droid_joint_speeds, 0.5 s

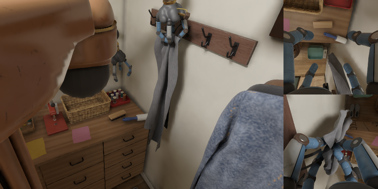R joints -39 98 70 106 84 91 21, 688 -410 739, 20 -20 -96, 1 98 -21, 26, tips 0 -27 177, 15 7 170, 3 18 173, -32 -1 178. L joints 9 84 -97 64 -96 71 64, 837 -79 413, 14 -10 -98, 98 13 13, 119, tips 0 70 179, 69 0 179, 0 -69 179, -70 0 179. Torso joints 653. Camera -246 -443 1002, 82 14 -55, 22 -97 9

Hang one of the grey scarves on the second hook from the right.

[-0.09, 0.09, -0.16, 0.09, -0.19, 0.16, -0.06, 0.94, 0.000, 0.000, 0.000, -0.001, -0.002, -0.002, -0.004, 0.004, 0.002, 0.000, 0.000, 0.000, -0.01, -0.01, 0.00, -0.02, 0.00, 0.00, -0.01, 0.39, 0.000, 0.000, 0.000, 0.000, 0.000, 0.000, 0.000, 0.000, 0.000, 0.000, 0.000, 0.000, 0.003]
